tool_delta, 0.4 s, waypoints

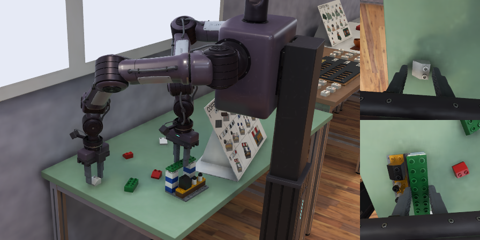R 34 813 1507, 0 100 0, -75 0 66, 31. L -271 891 1509, 0 100 0, 61 0 79, 45. Base. Camera 917, 1 40 92, 100 -4 0

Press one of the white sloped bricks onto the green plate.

R500500507500500500469 L501501511500500500460 B500500500
